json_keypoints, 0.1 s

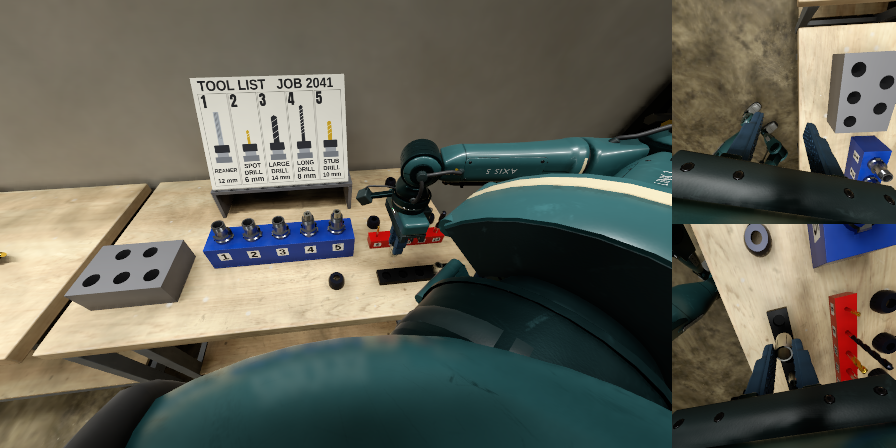R 251 -367 933, 0 0 -100, 83 -56 0, 21. L 493 266 1052, 0 0 -100, 64 -77 0, 50. Base. Head -40 46. Camera 91 -52 1333, 53 -45 -72, -64 -76 0
{"right": {"points": [251.1, -366.5, 1052.5, 234.2, -355.1, 932.5, 268.1, -378.0, 932.5]}, "left": {"points": [492.8, 265.9, 1171.8, 515.3, 239.4, 1051.8, 470.4, 292.9, 1051.9]}, "base": [0.0, 0.0, 0.000], "head": [-0.700, 0.798]}

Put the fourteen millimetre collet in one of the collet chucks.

{"right": {"points": [276.7, -343.9, 1079.8, 268.3, -338.1, 959.9, 284.9, -349.3, 959.8]}, "left": {"points": [492.5, 266.1, 1171.8, 515.3, 239.5, 1051.9, 470.4, 293.0, 1051.8]}, "head": [-0.699, 0.798]}
